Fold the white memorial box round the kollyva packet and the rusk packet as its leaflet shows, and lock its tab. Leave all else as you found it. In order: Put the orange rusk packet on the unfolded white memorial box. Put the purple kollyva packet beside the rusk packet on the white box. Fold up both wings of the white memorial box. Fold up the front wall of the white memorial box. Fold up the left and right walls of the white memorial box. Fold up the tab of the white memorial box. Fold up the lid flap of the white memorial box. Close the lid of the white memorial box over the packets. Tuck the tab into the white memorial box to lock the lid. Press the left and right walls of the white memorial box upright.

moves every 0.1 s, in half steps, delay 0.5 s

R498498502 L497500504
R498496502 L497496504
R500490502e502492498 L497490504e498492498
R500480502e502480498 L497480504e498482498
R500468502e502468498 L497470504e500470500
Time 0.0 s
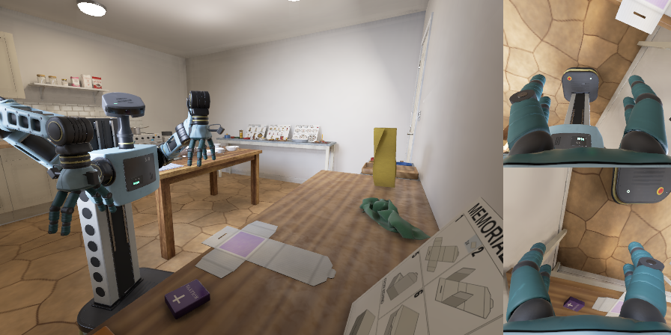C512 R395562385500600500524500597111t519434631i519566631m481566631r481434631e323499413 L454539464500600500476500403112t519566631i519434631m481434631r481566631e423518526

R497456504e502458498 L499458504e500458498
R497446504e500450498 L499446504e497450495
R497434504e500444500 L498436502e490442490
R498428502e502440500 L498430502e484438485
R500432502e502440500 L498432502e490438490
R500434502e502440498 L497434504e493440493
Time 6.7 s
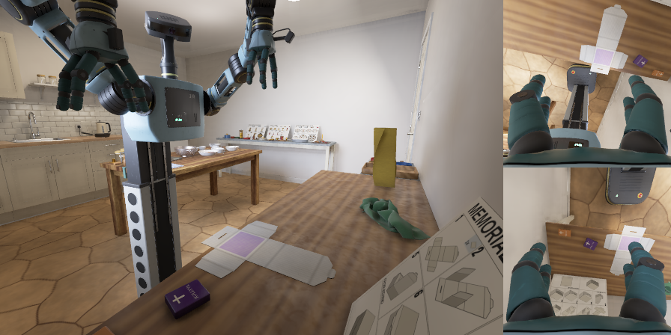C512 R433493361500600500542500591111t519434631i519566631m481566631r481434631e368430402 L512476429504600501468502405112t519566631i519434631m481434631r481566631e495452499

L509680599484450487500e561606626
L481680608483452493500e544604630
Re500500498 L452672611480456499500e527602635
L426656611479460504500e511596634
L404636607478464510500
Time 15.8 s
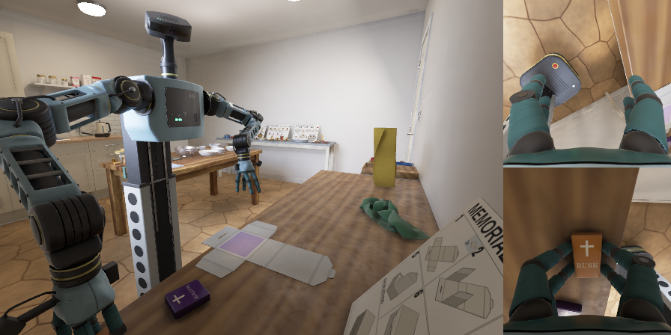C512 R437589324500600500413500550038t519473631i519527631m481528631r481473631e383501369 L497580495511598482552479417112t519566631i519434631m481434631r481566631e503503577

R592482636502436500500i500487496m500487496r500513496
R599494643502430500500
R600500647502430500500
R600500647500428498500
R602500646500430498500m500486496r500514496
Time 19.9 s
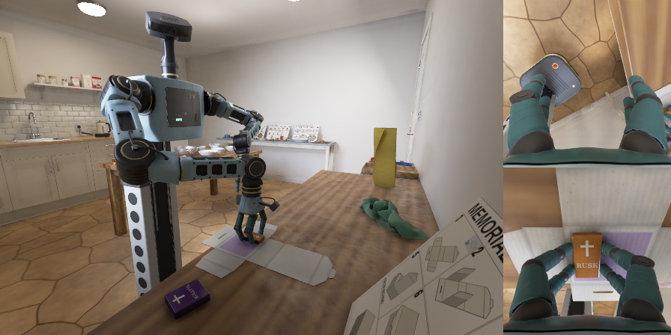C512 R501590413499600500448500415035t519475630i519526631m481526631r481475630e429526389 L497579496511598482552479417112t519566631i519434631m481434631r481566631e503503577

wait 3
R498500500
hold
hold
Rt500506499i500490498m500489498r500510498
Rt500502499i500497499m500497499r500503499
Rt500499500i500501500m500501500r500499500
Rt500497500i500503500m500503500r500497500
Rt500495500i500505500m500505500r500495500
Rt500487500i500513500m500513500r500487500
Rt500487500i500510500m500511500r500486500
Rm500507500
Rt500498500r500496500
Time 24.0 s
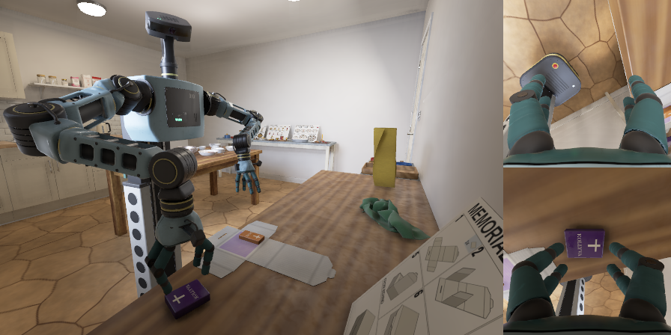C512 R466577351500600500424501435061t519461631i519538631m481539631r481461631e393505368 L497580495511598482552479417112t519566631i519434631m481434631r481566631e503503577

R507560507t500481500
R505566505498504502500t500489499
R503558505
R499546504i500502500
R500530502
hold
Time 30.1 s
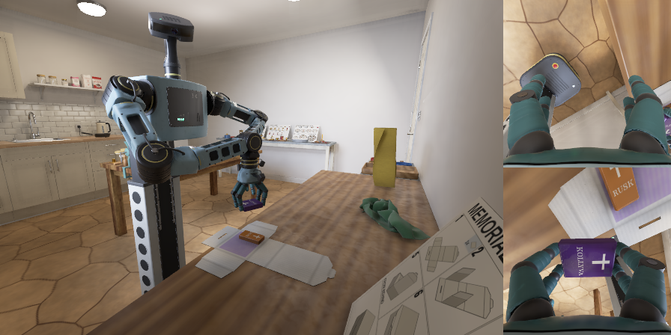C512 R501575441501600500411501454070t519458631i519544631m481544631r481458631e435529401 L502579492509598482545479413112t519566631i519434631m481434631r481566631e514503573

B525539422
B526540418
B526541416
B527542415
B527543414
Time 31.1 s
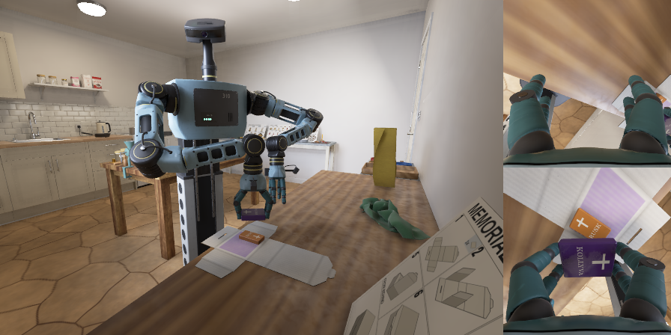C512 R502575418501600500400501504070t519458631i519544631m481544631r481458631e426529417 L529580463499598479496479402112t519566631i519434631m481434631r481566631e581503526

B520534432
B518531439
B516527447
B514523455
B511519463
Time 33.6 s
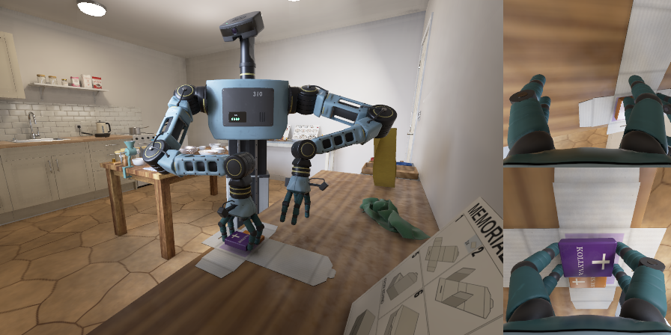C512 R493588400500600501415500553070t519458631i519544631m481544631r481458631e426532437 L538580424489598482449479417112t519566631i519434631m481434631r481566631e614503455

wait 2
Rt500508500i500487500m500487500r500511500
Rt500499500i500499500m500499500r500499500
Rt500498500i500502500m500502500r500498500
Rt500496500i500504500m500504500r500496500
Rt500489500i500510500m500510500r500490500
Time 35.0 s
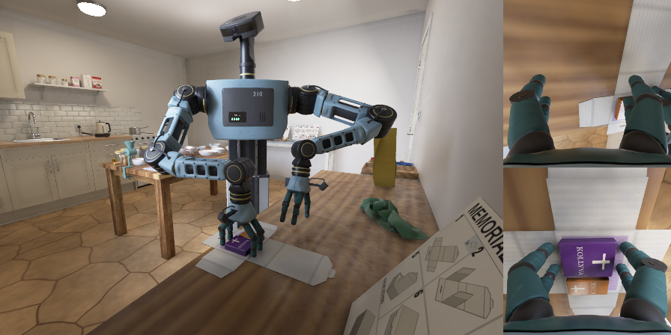C512 R494590400500600500415500553097t519443631i519557632m481557632r481445632e427533438 L538580424489598482449479417112t519566631i519434631m481434631r481566631e614503455

R490440490504520501500
R478442474510550504500
R467460458515580505500e514496492 L486500510
R458482448519602505500 L464504520498500502500
R455498443521610506500 L442508532496500501500
R453506441521614506500 L428510540495500503500
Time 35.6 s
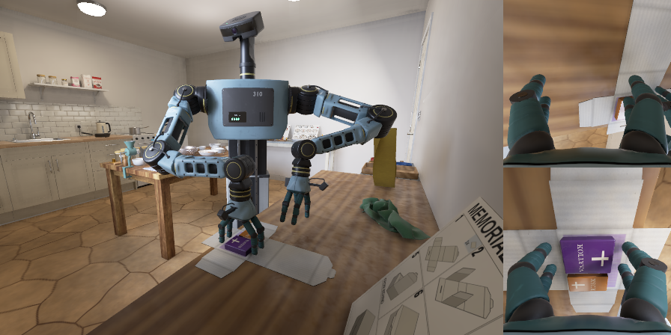C512 R493586400500600501416500555098t519442631i519557632m481557632r481443632e426532437 L538580424489598482449479417112t519566631i519434631m481434631r481566631e614503455

R453508443521614506500 L421512545493500503500
R453508443521614506500 L419512545493500505500
R453508443521614506500 L421512545
R453508443521614506500e519490487 L421510545495500503500
R462506453517596505500e516490491 L435508537495500503500
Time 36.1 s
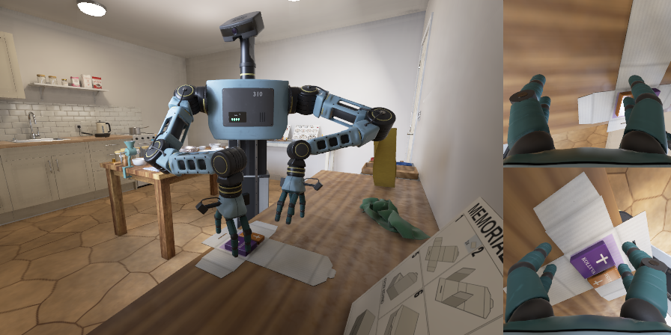C512 R486581390501599513465488593098t519442631i519557632m481557632r481443632e429531435 L531581428488597481449478417112t519566631i519434631m481434631r481566631e610507452

R473504471510564504500 L457504525
L479502515
hold
hold
hold
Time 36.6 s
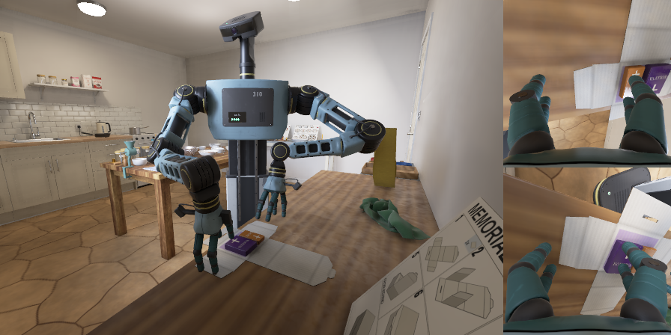C512 R477583379513596523539474588098t519442631i519557632m481557632r481443632e432529433 L516583436486596477449474418112t519566631i519434631m481434631r481566631e599518446

hold
hold
hold
hold
hold
hold
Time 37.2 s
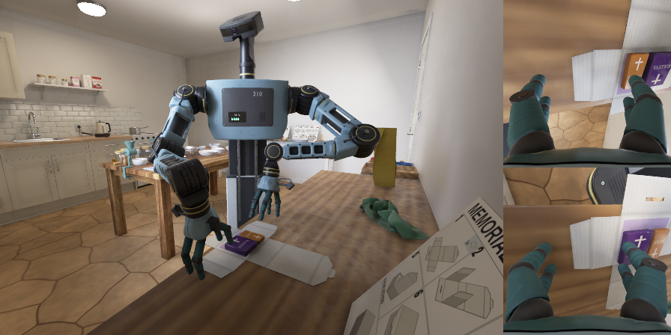C512 R476583377515596523551473582098t519442631i519557632m481557632r481443632e432529433 L514583438485596477449472418112t519566631i519434631m481434631r481566631e597520445

hold
hold
hold
hold
Ri500501500
Rt500498500i500503500m500503500r500497500
Rt500495500i500506500m500506500r500494500
Rt500493500i500507500m500508500r500492500
Rt500494500i500506500
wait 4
Rt500512500i500488500m500488500r500512500 Lt500488500i500512500m500512500r500488500
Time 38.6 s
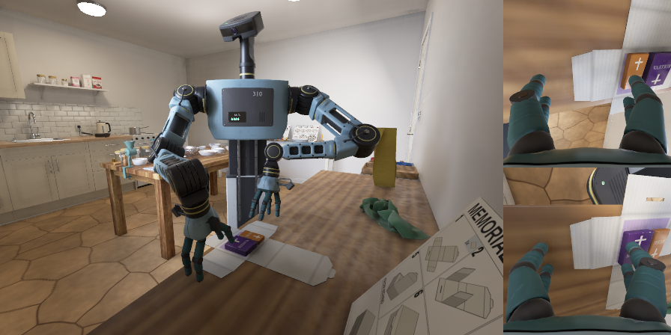C512 R476583377515596523551473582111t519435631i519565632m481565632r481435631e432529433 L514583438485596477449472418112t519566631i519434631m481434631r481566631e597520445

hold
Rt500511499i500490499m500490499r500510499 Lt500489500i500511500m500511500r500489500
Rt500511500i500491499m500491499r500509499 Lt500489499i500510499m500510499r500490499
Rt500512496i500490499m500490499r500510499 Lt500489497i500511499m500511499r500489499
Rt500512490i500489495m500489495r500511495 Lt500489492i500511495m500511495r500489495
Rt500517483i500489489m500488489r500512489 Lt500483483i500513487m500513487r500487487
Rt500514485i500483483m500483483r500517483 Lt500485484i500517483m500517483r500483483
Rt500505494i500485485m500486485r500514485 Lt500493492i500513487m500513487r500487487
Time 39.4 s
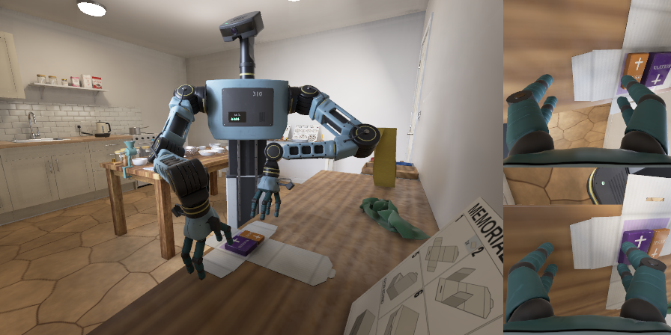C512 R476583377515596523551473582090t519447631i519554632m481554632r481446631e432529433 L514583438485596477449472418091t519553631i519446631m481446631r481554631e597520445

Rt500503496i500495493m500495493r500505493 Lt500498500i500507497m500507497r500493497
Ri500496495m500496495r500504495 Lt500498498i500503496m500503496r500497496
Rt500504497i500497499m500497499r500504499 Lt500495497i500505498m500505498r500495498
Rt500501500i500498498m500498498r500502498 Lt500489494i500515493m500515493r500486493
Rt500504499i500494498m500494498r500506498 Lt500499499i500502498m500502498r500498498
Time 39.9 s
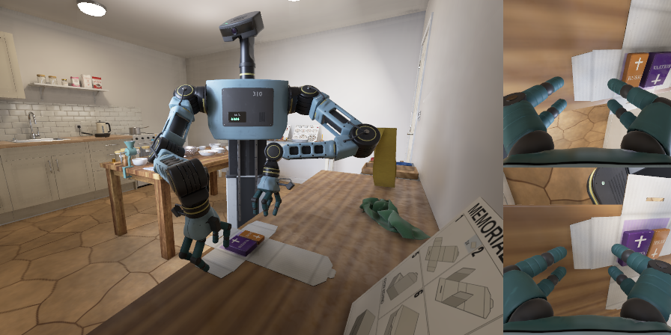C512 R476583377515596523551473582047t519471614i519534619m481534619r481466619e432529433 L514583438485596477449472418046t519529614i519467618m481467618r481533618e597519445

Rt500499501i500500499m500500499r500500499 Lt500496498i500507495m500507495r500493495
Rt500499500 Lt500506501i500492500m500492500r500507500
Lt500505501
Rt500499500 Li500493502m500493502r500507502
hold
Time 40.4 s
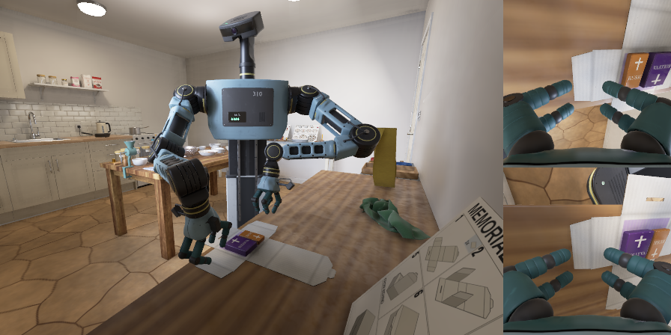C512 R476583377515596523551473582038t519473612i519527613m481527613r481473613e432529433 L514583438485596477449472418026t519522610i519479612m481479612r481521612e597520445

hold
R500506502 L500508502
R502520502498500502500 L500522500502502498500
R504534503495498503500 L500536500505502497500
R504544503493498505500 L500544500507502495500
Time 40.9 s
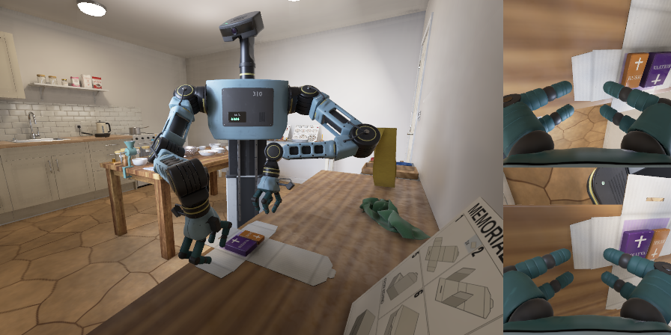C512 R476583377515596523551473582038t519473612i519527612m481527612r481473612e432529433 L514583438485596477449472418038t519527612i519473612m481473612r481527612e597520445

R502542502493500505500 L498542500507500495500e487508494
R500536502493500505500 L500538502507500497500e487506494
R500530502 L500530502505500497500
R500524502495500503500 L500524502504500499500
R500518502 L500518502
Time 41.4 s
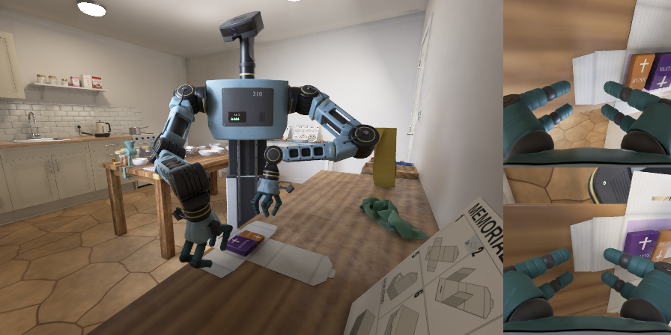C512 R476588377513597522551475582038t519473612i519527612m481527612r481473612e433529433 L514588437487597479448475418039t519527612i519473612m481473612r481527612e596521445

L500510502
hold
hold
R503504509495500503500 L497504495505500497500
R506504513491500507500 L492504488509500493500
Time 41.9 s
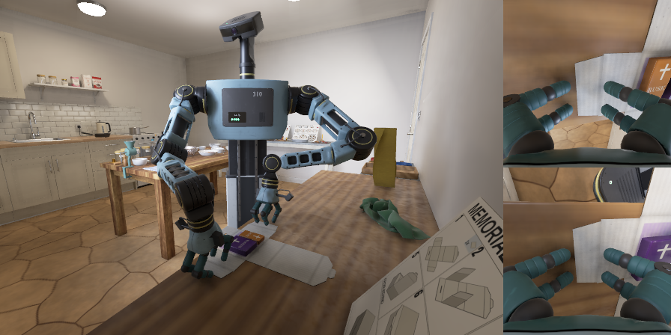C512 R476594377511598518551479583038t519473612i519527612m481527612r481473612e434531434 L514594437488598482448479417039t519527612i519473612m481473612r481527612e594522445

R509506518486500508500r500499501 L489506484514500490500
R509506518484500507500 L489506484514500490500i500499501m500499501
R509504518487500506500 L490506486514500492500
R509504516491500505500 L490504488509500495500i500498501
R506504513495500505500 L493504491507500495500
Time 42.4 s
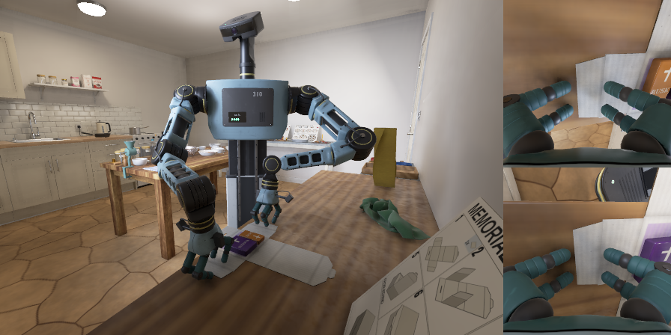C512 R477594378509598516552482584038t519473612i519527612m481527612r481473611e433531435 L513595437490598485448481417038t519527612i519473611m481473611r481527612e593522444

R504504511495500505500 L493504491507500495500m500499501
R504502511488500508500 L495502491512500492500i500499501
R504500511480500513500e481502507 L495500491518500489500
R504498511478500512500t500502499i500498499m500498499r500503499e477498502 L495498493520500487500
R505496509480500513500t500505498i500494498m500494498r500507497e478492498 L497496493520500487500i500501499m500501499
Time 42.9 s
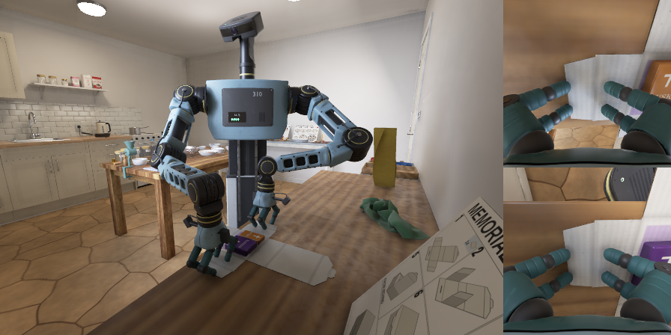C512 R478595380505600507552492585039t519472612i519527612m481527612r481472612e431534438 L512595435495600493447492416039t519527612i519472612m481472612r481527612e588522441

R505494509484498511500t500507496i500491496m500491496r500511495e485492495 L497494495518500489500i500502498m500502498
R507492509486498510500e487492496 L497494495516500491500i500503497m500503497
R506490511489498506500t500506498i500497499m500497499r500509497e489492494 L495490495
R508490512495500503500t500503499i500502501m500502501r500506498e491490492 L495488493t500501501i500504497m500504496
R508488514502500500500t500502500i500504502m500504502r500504499e492488488 L493484491498500500500i500504496
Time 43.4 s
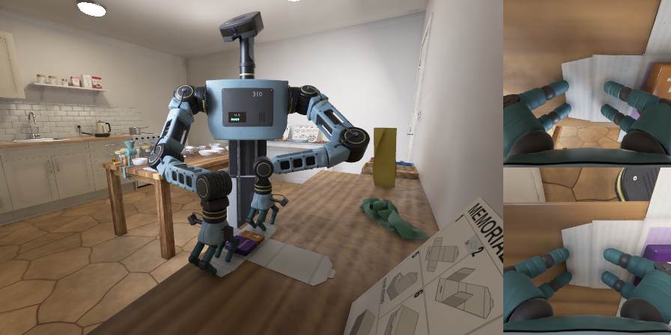C512 R478595380497600495553506585038t519471613i519526611m481526611r481471613e428534439 L512595434503600505447505416041t519527611i519470614m481470614r481527611e584522438

R508488514507500497500i500505502m500505502r500503499e494488487 L493484491495500503500i500505495m500505495
R506490511t500502500 L493488491493500503500
Rt500502499i500503501m500503501r500503498 L493492491495500503500i500505495m500505495
L495498491
Rt500504498i500499500m500499500r500506497 Li500504496m500504496
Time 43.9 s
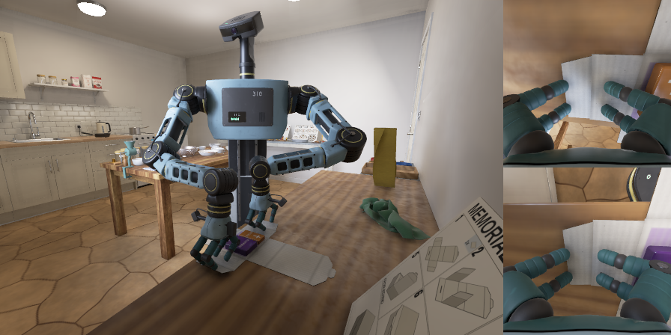C512 R478593381493599488552514584033t519471613i519521610m481521610r481471613e425532438 L511593434507599512447514416042t519528612i519470614m481470614r481527612e581522436

Rt500505498i500496499m500496499r500508497 Li500504496
Rt500506497r500508496
Rt500505498r500508497
Rt500504499i500501500m500501500r500506498
R503502507507500497500t500502500i500502501m500502501r500504499 L497502493493500503500i500503497
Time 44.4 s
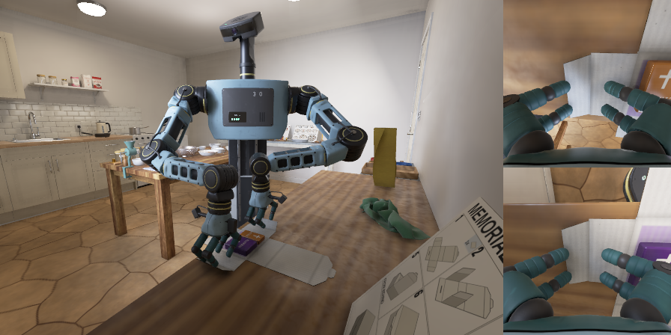C512 R479591381494599490552511584038t519471613i519525611m481525611r481470614e425531437 L511591434506599510447511416039t519528612i519472612m481473612r481527612e582521436

R501500504514500492500i500503501m500503501r500503499 L497500495488500508500
R503496507520500487500t500502499i500503501m500503501r500503499 L495496493480500513500
R506488511527500482500t500502499r500503499 L492488488473500518500m500502498
R511482520530498481500t500503499i500501500m500501500r500504498 L487482481468500519500i500502498
R516480527534498480500t500504498i500497499m500498499r500507497 L482480473468500521500
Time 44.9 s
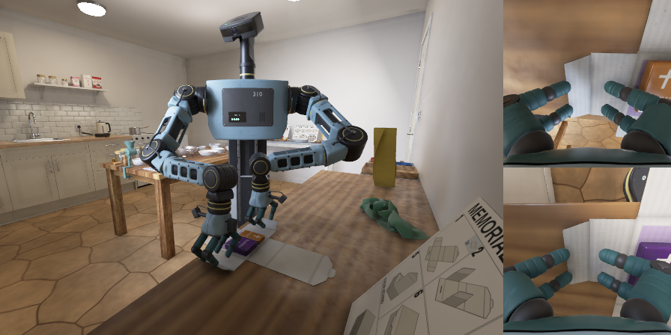C512 R479591381494599491552511585035t519471613i519522610m481522610r481471613e425531436 L511591434506599509447511416039t519528612i519473611m481473611r481527612e582521436

R518484534532498481500i500497499 L479484468468500521500m500501499
R522490536531500483500 L480492466470500519500i500500501
R522500538527500486500t500503499 L481498468477500516500m500498503
R520506536520500487500t500500501i500501500m500501500r500502501 L483504471481500513500i500497504m500497504
R518512534516500491500t500497502i500502501r500499502 L482510473486500508500i500496505m500495505
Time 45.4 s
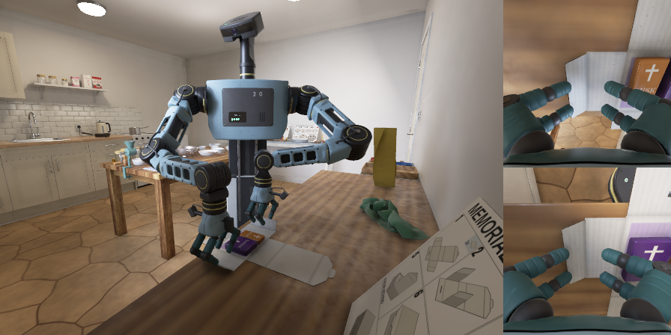C512 R480587383505600508552490585035t519472612i519524611m481524611r481472612e425530435 L510588431495599491447490416037t519528612i519475609m481475609r481527612e587520438

R515516529i500503501m500502501r500497502 L484514475491500505500i500495505m500494505
R512518524t500496502m500502501r500496502 L487520480i500494505m500493505
R509520520i500502500m500502501 L490522486i500493504m500492504
R506518513t500496502r500496502 L493520491i500492504m500492504
R504514511i500501500 L495514493i500496502m500496502
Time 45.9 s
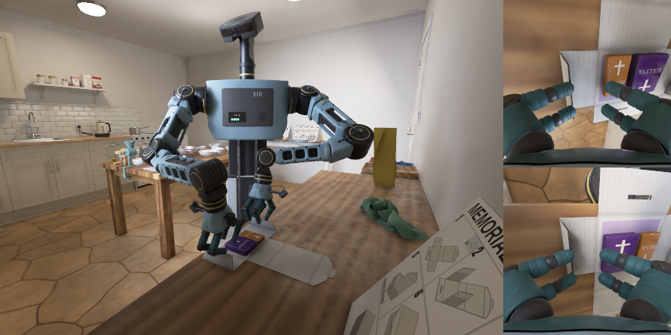C512 R484586389513597521551475582029t519478609i519523611m481524610r481478609e427531435 L506587425486597479449475418035t519528612i519477609m481477609r481527612e588520439

R503508507t500498501m500501500 Li500498501m500501499
Ri500501500r500498501 Li500499500
Li500500499m500502498
Lm500501499
Li500500499
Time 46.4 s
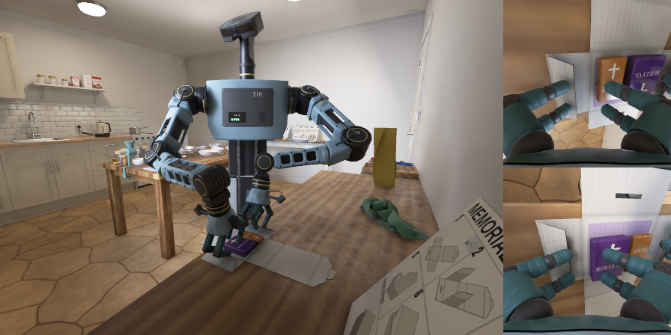C512 R486590393514596524551472582034t519475611i519526611m481526611r481475611e427532437 L504590422486596477449473419041t519528612i519471613m481470614r481527612e586521438

Li500500499
hold
hold
hold
L498502500
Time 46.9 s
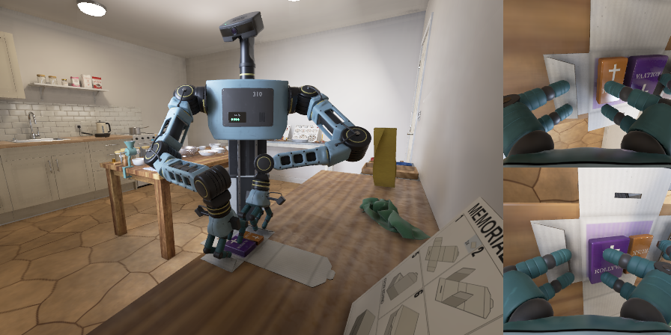C512 R486590393514596524551472582036t519474611i519526611m481526611r481474611e427532437 L504591422485596477449473419040t519528612i519472613m481472612r481527612e586521439

L496504499
hold
hold
hold
hold
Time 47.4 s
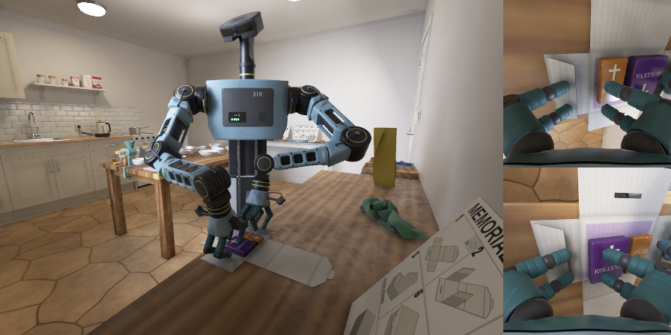C512 R486590393514596524551472582036t519474611i519527611m481526611r481474611e427532437 L504591422485596477449473419040t519528612i519472612m481472612r481527612e586521439

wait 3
L498502502
hold
hold
L500500502
Li500499500
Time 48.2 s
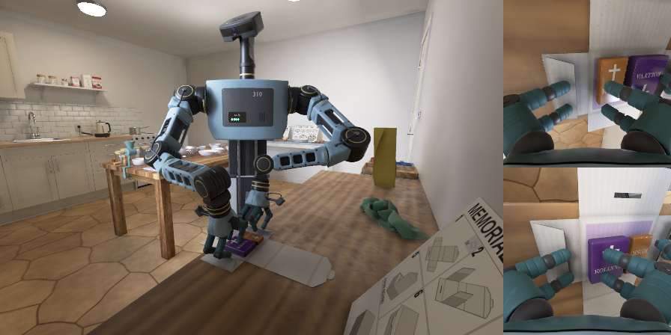C512 R486590393514596524551472582036t519474611i519527611m481526611r481474611e427532437 L503591421485596477449473419039t519528612i519473612m481472612r481527612e586522438

hold
hold
R493480493t500506497i500492497m500492497r500506497 L503472505502496500500t500497497i500503497m500503497r500497497
R488464488498496500500t500510495i500485493m500486493r500513493 L506448503508488501500t500498499i500502499m500502499r500498499
R478454496490480498500t500514491i500480487m500480487r500519487 L502444486521462506500t500493497i500510496m500510496r500490496e504482490
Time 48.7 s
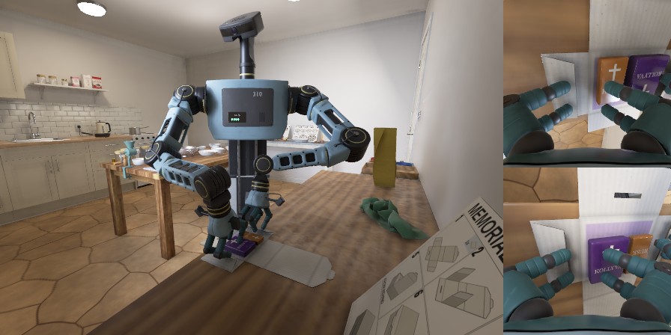C512 R486590393514596524551472582036t519474611i519527611m481526611r481474611e427532437 L503591422485596477449473419039t519528612i519473612m481473612r481527612e585522438

R473458516482460497500t500512492i500482487m500481487r500518487 L500462467537434509500t500489493i500517490m500517490r500483490e492492490
R504508503502504500500t500497502i500506504m500506504r500495504 L499510506496508499500t500490493e498504502
Lt500491494i500513492m500513492r500487492
Rt500494503 Lt500492495i500507497m500507497r500493497
Lt500493496i500504500m500504500r500496500
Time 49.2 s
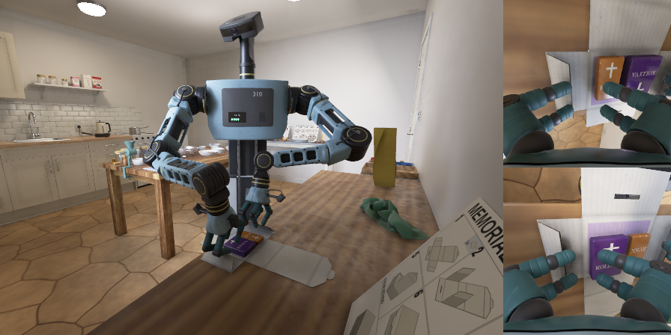C512 R485586392514596523548473583014t519483607i519514605m481514605r481486605e426531436 L504586421486597480454475415032t519525610i519476610m481476610r481524610e587520438

hold
Lt500507503i500487508m500487508r500513508
hold
R494494511494488499500 L499496496506490501500t500507503
R488488520488474498500 L498494487512478502500
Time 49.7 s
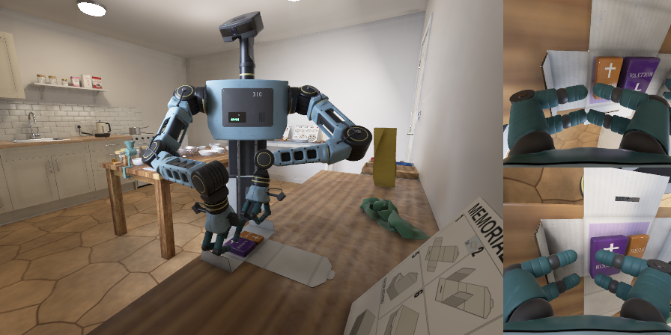C512 R485587392514596524550472582022t519481609i519519609m481519609r481481609e426532436 L504587422485597479452474416003t519512606i519494601m481493601r481507601e587521438

R481482527482462497500 L499492482517466505500
R476480530481456495500 L498490479519460505500
R476480532479454494500 L498490479521460506500
R476480532479454494500 L498490477522460504500
R475484540475446494500 L498490477522460504500
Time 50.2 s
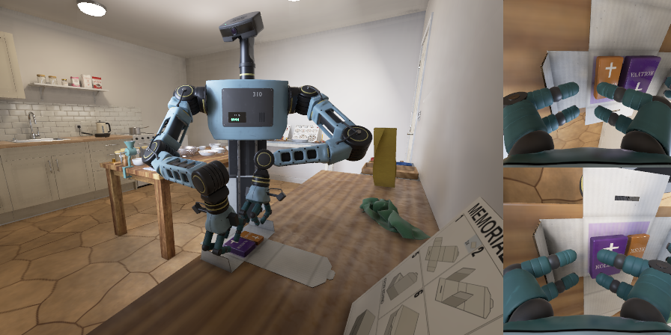C512 R484587393514597522546474585022t519480609i519519609m481520609r481481609e425532437 L504587421486597480455476414021t519519609i519482608m481481609r481519609e586521438

R473490550471434493500 L498490477521458506500
R473496560469424493500 L500490478521458506500
R473502564467420494500 L500490478523458506500
R476506565465418492500 L500492467531444507500
R479514561465418492500 L498496455541426509500
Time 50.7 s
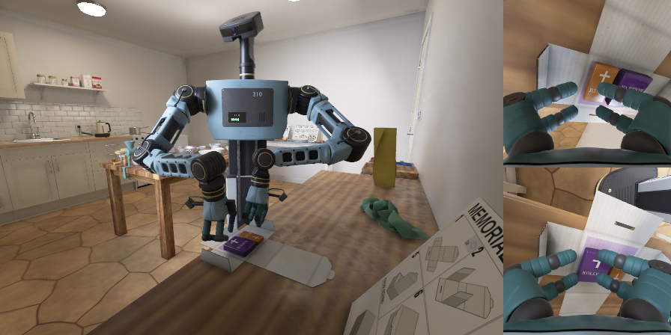C512 R480583398512599511517487598022t519480609i519519609m481520609r481481609e414531441 L503585417487599490480488403022t519519609i519481609m481480609r481520609e585522438

R484522558465418492500 L496498444549410513500
R486530556465418492500 L494500440553402513500
R488534555465418492500 L495504438554398514500
R489536553465420492500 L494510440554400514500
R493528541473438493500 L494528454545418512500
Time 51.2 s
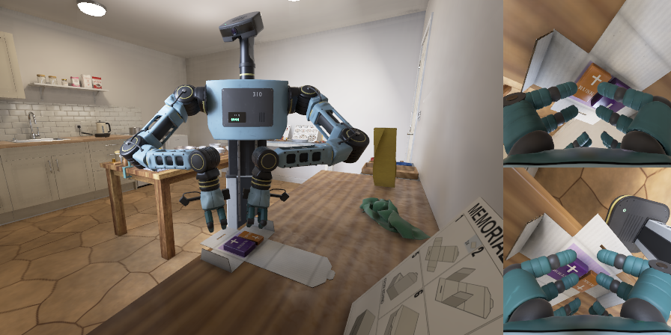C512 R475584410516598493460513591023t519480609i519519609m481520609r481481609e400528449 L503584410482598506520510403022t519519609i519481609m481480609r481520609e583523438

R496516526 L493548472531442509500
L494556487517468505500
R499502506498494500500 L497550495
L500534500
L500518502498498500500
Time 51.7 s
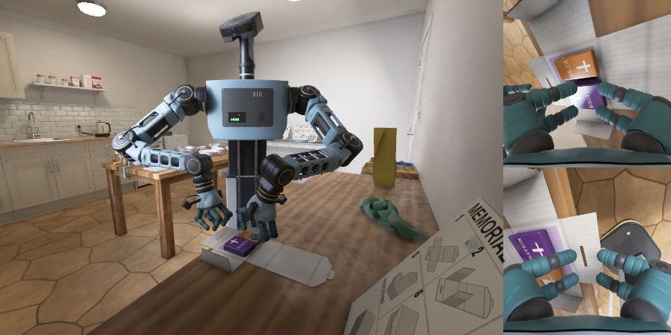C512 R473590419526595482424532557023t519480609i519519609m481520609r481481609e389523458 L501585400466591523567541438022t519519609i519481609m481480609r481520609e577526438

hold
L502504502
Li500499501
hold
R502500500 Li500499502
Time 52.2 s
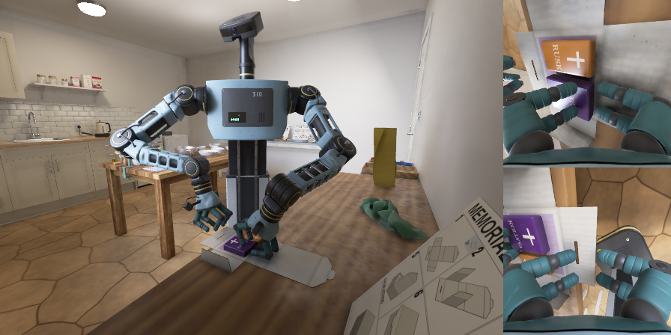C512 R472591420529594482420534550023t519480609i519519609m481520609r481481609e388522459 L500593398461588525574547452022t519519609i519481608m481480609r481520609e573529439

R502510498
R503526496500500498500
R505536495
R505538495
R509530493 Li500499502m500501501
R516518493
R518502491 Li500499503
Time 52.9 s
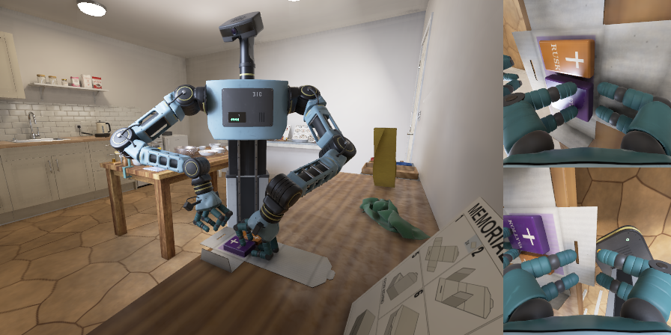C512 R473592420528594482420534550023t519480609i519519609m481520609r481481609e388523459 L500593398460589524574547452023t519519609i519480608m481480609r481520609e573529439

R518490491
R518476491
R520462489r500499501
R520454487m500498499
R525450486498500500500
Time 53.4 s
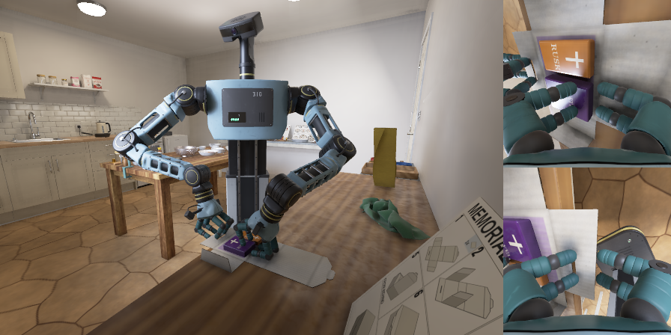C512 R474597419529594482421535550022t519481608i519520609m481520609r481481608e391526458 L500593398460589524574546452023t519519609i519481608m481480609r481520609e573529439

R531450483495500495500i500498499
R538454478492498488500m500498499 Li500498502
R543462475489500482500 L502504502502500502500
R548468472488500478500i500498499m500497499 L502502502503500507500
R548480472486500477500 L502502500505500509500
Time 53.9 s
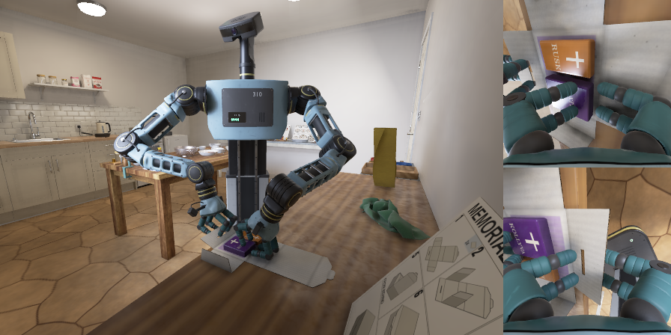C512 R478591416529594482421535550024t519480609i519521610m481521610r481481609e392526456 L500593398460588525574547452023t519519609i519481609m481480610r481520609e573529439

R548488472485500479500i500498499 L504500501506500511500
R543498475487500480500i500498499 L504498501508500514500i500498502m500501499
R538506478489500482500m500498499 L504498501508500514500
R529508485m500499499 Li500500499m500500499
R522510490495500493500 Li500501499
